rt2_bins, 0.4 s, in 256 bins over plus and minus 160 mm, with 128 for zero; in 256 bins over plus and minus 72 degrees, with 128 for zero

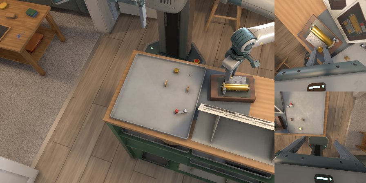R 442 12 1186, 0 0 -100, 0 -100 0, 128. L 406 477 940, 0 0 -100, 92 -39 0, 24. Camera 1069 470 1955, -37 -31 -87, -43 89 -14

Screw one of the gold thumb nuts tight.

0 128 128 128 128 128 128 0 128 129 128 128 128 111 219
